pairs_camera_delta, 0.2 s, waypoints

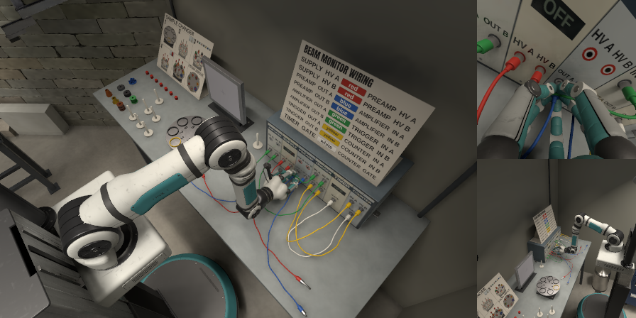R 218 69 1141, 73 -39 56, 59 78 -22, 9, tips 0 -12 147, 10 -3 146, 7 9 147, -9 12 147, -13 -4 147. Base. Camera 1064, -7 -56 -82

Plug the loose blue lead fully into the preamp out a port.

position x=+1 y=-1 z=+0 rotation rx=-1.2 ry=-0.8 rz=+1.3 grip=-9 thumb thumb_x=+0 thumb_y=+13 thumb_z=-7 index index_x=-18 index_y=+6 index_z=-12 middle middle_x=-13 middle_y=-17 middle_z=-13 ring ring_x=+13 ring_y=-18 ring_z=-13 little little_x=+19 little_y=+6 little_z=-12 | base forward=+0 left=+0 turn_left=+0.0
